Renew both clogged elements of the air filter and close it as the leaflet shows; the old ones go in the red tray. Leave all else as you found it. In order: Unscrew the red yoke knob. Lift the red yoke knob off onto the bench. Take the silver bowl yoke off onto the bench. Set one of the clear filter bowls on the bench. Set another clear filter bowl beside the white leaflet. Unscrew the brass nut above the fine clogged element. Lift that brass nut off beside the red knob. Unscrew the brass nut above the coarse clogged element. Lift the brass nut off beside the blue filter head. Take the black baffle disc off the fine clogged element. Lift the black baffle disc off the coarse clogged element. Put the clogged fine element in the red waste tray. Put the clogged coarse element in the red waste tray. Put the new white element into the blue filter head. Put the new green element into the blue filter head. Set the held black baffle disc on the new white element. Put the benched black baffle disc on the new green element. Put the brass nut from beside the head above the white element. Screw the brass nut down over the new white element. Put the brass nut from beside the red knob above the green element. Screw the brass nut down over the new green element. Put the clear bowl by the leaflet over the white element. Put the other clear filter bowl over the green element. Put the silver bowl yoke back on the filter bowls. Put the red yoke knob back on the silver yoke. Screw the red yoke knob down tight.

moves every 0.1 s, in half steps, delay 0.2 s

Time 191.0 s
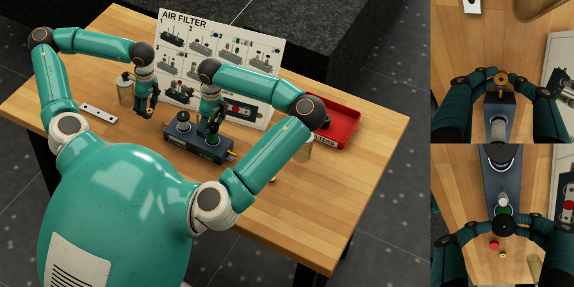C551 R499853551500600500550500587032t500476629i512524630m488526630e560789508 L450864580500600500550500587016t500517645i512485646m488483646e376807595

hold
hold
Rt500503501i500498501m500496501
Rt500493510i500509510m500507510
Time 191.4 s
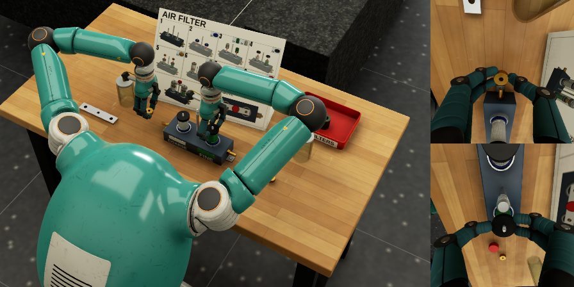C551 R499855551500600500550500587032t500476630i512524630m488526630e560790508 L450864580500600500550500587016t500517645i512485646m488483646e376807595

Rt500472518i500529517m500527517
Rt500457515i500539515m500542514
Rt500462507i500535507m500539506
hold
Rt500487498
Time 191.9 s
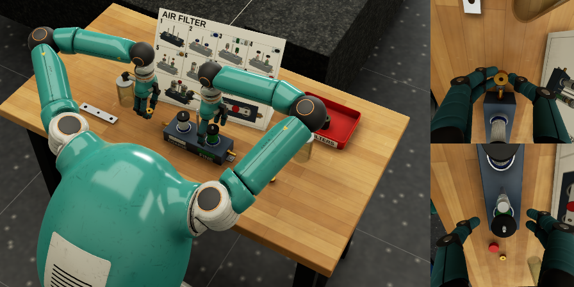C551 R499855551500600500550500587108t500438648i512561648m488564648e561790508 L450864580500600500550500587016t500517645i512485646m488483646e376807595

Rt500493498i500507499
Rm500501500
Rt500498499
R502494501t500508500i500491500m500491500 L503490497500486500500t500487495i500509497m500511496
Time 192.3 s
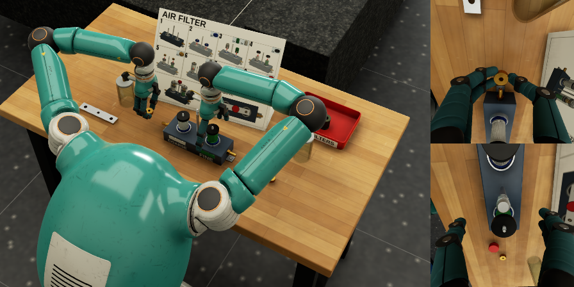C551 R499855551500600500550500587126t500425646i512573647m488573647e561790508 L450864580500600500550500587016t500517645i512485646m488483646e376807595

R503482499t500512500i500488500m500488500 L510476495500460500500t500482493i500513496m500515495
R513476492t500512500i500489500m500489500 L526458485500438500500i500513495m500515494
R529482482t500509499i500490499m500489499 L547444471500424500500t500481492i500514495m500516494e557464505
R547494471t500507500i500490500m500489500 L568436458500418500500t500479490i500516493m500518493
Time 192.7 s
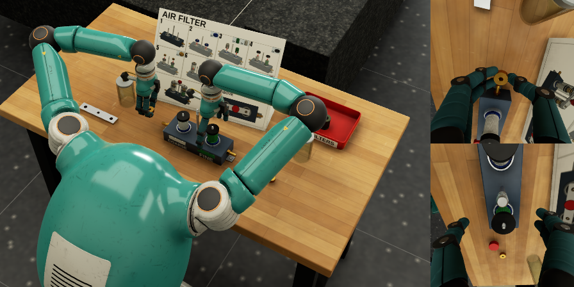C551 R500852550500600500550500587109t500436646i512563647m488562647e561789506 L452859579501600500526500597015t500516645i512485646m488483646e379805595

R561506460t500506500i500489500m500489500 L580434454500416500500t500477489i500518492m500520492
R567514454t500506500i500489500m500488500 L580442454500424500500t500476488i500519492m500521491
R569522453t500507500i500489500m500488500 L575456456500440500500
R571526453t500507500i500489500m500488500e538518420 L558478464500462500500
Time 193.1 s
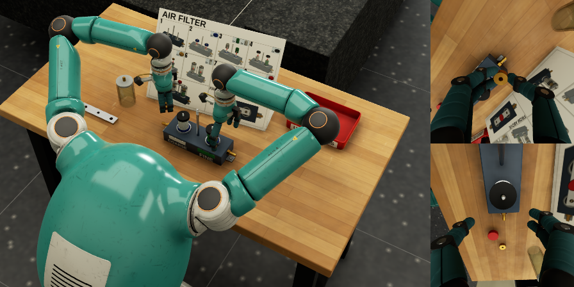C551 R513853542500600500550500587089t500444646i512550647m488550647e570791494 L468846570500600500468500595014t500516645i512485646m488484646e398796596

R574530452t500508500i500488500m500488500e533518416 L537502476498482499500
R571528453t500508500i500488500m500488500 L518514489
R569528455t500509500i500488500m500488500
R566528456t500509500i500488500m500489500
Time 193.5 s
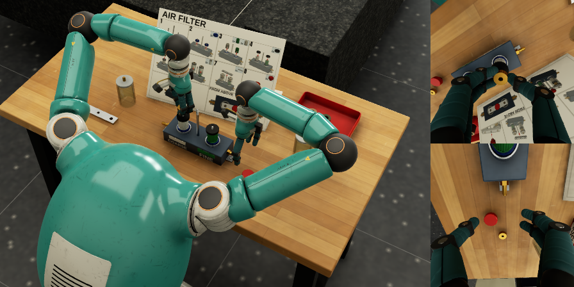C551 R528859532500600500550500587066t500453646i512537647m488535647e578796476 L477844565500600500451500587014t500516644i512485646m488484646e409793594

R561524459t500510500i500494500m500495500
R551518466t500512500i500494500m500496500
R538514474t500512500
R521510486t500503499i500496499m500496499 L500500500
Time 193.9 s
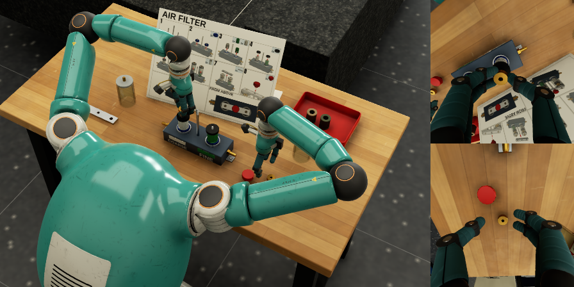C551 R541864524500600500550500587045t500465646i512527647m488526647e581800460 L477845564501600500451500587014t500516644i512485646m488484646e409793595

R508504494t500510497i500490497m500490497
Rt500504499i500498499m500498499
Rt500512497i500493498m500494498
Rt500500501i500505501m500505501
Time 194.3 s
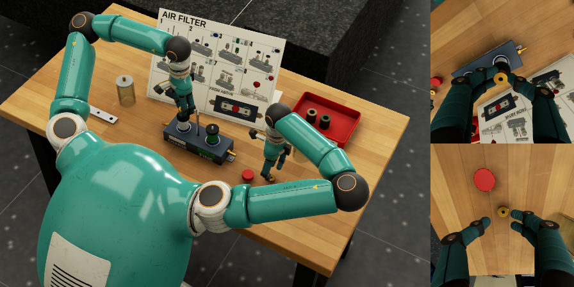C551 R544865522500600500550500587028t500475644i512519645m488520645e581801457 L477845565501600500451500587014t500516644i512485646m488484646e409793595

hold
Rm500505502 L499502497
Rt500498501i500503501 L499506497
L500510500
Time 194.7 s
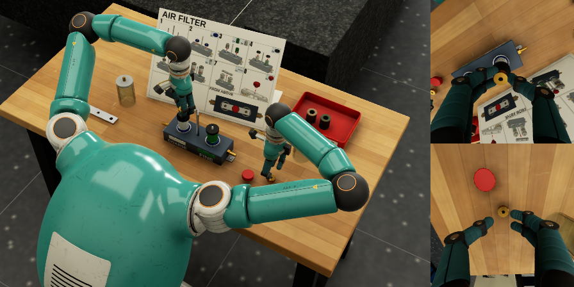C551 R544865522500600500550500587031t500475645i512523646m488523646e581801457 L477845564501600500451500587014t500516644i512485646m488484646e409793595

L500512500
L500514500
L500510500
hold
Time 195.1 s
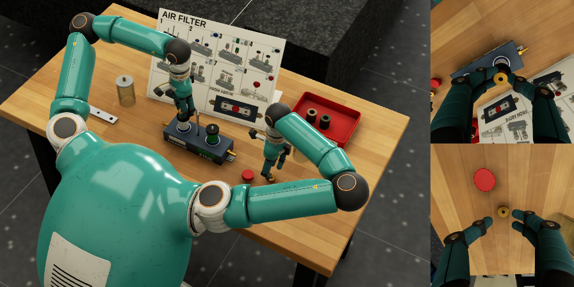C551 R544865522500600500550500587033t500475645i512525647m488524647e581801457 L477847564501600500451501587014t500516645i512486646m488484646e409795595

hold
L500506500500550500500t500473485i500522490m500524489e501508503
L500506500502600501500t500472484i500522489
L502506501502620501500m500524489
L502506501500622500500t500471484m500525489
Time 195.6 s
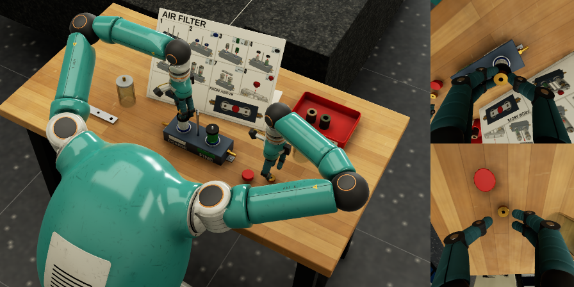C551 R544865522500600500550500587033t500475645i512525647m488524647e581801457 L477848564501600500474500596014t500516644i512486646m488484646e409796596

L502504501500622500500t500470483i500523489m500525488e508524507
L503504499499622502500t500470482m500526488
L503506497501624503500
L503506497500624500500t500476488i500516493m500520492
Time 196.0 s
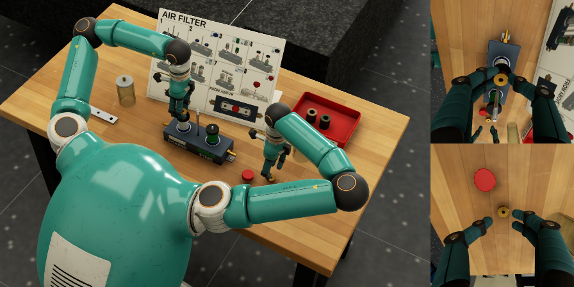C551 R544865522500600500550500587033t500475645i512525647m488524647e581801457 L478848565501600499558500582013t500515644i512488645m488484646e411801597

L501504496500622500500t500492497i500506498m500507498e511522504
L501504496500614500500t500501500i500499500m500499500
L501504496500572500500t500502500i500498500m500498500
L501504498500520500500t500503500i500497500m500497500
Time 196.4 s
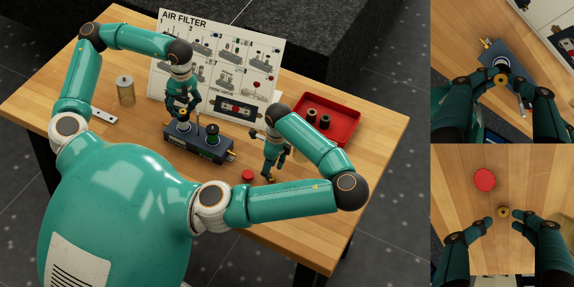C551 R544865522500600500550500587033t500475645i512525647m488524647e581801457 L478848564500600499600500506014t500516644i512487645m488483646e414806598

L501502498500456500500t500503500i500497500m500496500
L498502499500406500500t500507500i500492500m500494500
L497498501500384500500t500506501i500490501e487474496
L497498501500380500500i500492501m500497500
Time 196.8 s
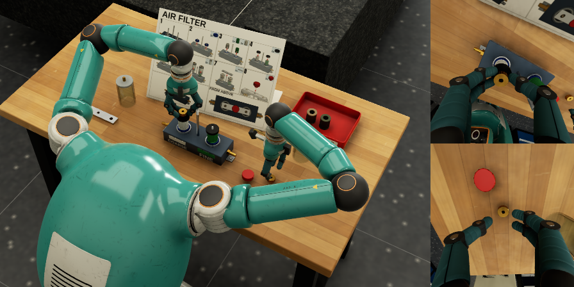C551 R544865522500600500550500587033t500475645i512525647m488524647e581801457 L478848564500600499600500509022t500520645i512483645m488479646e413806598

L499498502500378500500i500497501
L500500500500380500500
L500498500500380500500e490472493
L498498499500380500500t500496500i500504500m500503500
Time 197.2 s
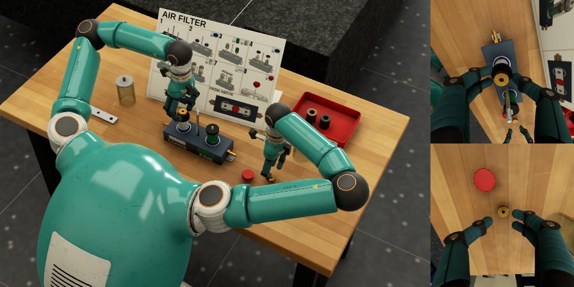C551 R544865522500600500550500587033t500475645i512525647m488524647e581801457 L478848564500600500556500583033t500525645i512475646m488476646e411800597

L498498499500380500500t500489500i500511500m500511500
L498498499500388500500t500491497i500507498m500507498
L500500500500428500500t500498500i500502500m500502500
L500500500500482500500t500501500i500499500m500501500
